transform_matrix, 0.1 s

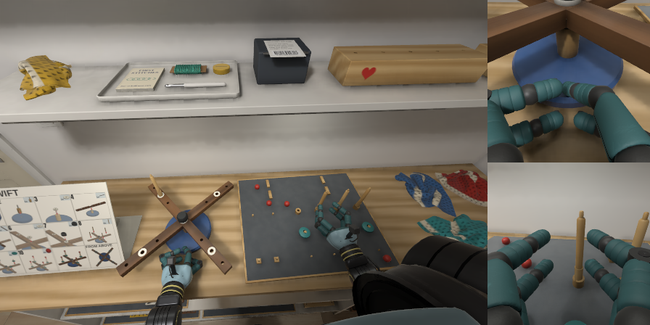R 344 -448 108, 98 -22 0, -22 -98 0, 36, tips 19 -26 131, 19 26 131, -19 26 131, -19 -26 131. L 444 42 33, 86 -32 -40, -35 -94 -1, 0, tips 2 0 132, 19 -13 105, -19 -13 106, -19 13 105. Base. Head -24 46. Camera 123 -35 724, 64 -28 -72, -41 -91 0
right matrix: -0.002 -0.216 0.976 0.344 0.003 -0.976 -0.216 -0.448 1.000 0.003 0.003 0.108; gripper: 0.036; thumb: 0.019 -0.026 0.131; index: 0.019 0.026 0.131; middle: -0.019 0.026 0.131; ring: -0.019 -0.026 0.131
left matrix: 0.372 -0.350 0.860 0.444 -0.144 -0.937 -0.319 0.042 0.917 -0.005 -0.398 0.033; gripper: 0.000; thumb: 0.002 0.000 0.132; index: 0.019 -0.013 0.105; middle: -0.019 -0.013 0.106; ring: -0.019 0.013 0.105
base: 0.000 0.000 0.000
head: -0.420 0.799

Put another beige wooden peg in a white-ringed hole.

right matrix: -0.001 -0.260 0.966 0.361 0.001 -0.966 -0.260 -0.468 1.000 0.001 0.002 0.104; gripper: 0.037; index: 0.019 0.027 0.131
left matrix: 0.380 -0.349 0.857 0.443 -0.145 -0.937 -0.318 0.042 0.914 -0.003 -0.407 0.029; thumb: -0.001 0.000 0.131; ring: -0.019 0.013 0.106
